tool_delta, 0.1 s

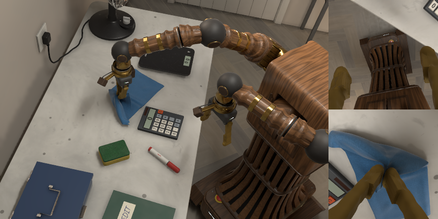R -48 1154 1018, 0 100 0, -42 0 91, 2. L 266 1046 797, 0 100 0, -57 0 82, 100. Camera 1965, 7 77 64, 100 -10 0

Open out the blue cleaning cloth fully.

R507500497500501502498 L500500500500500500500
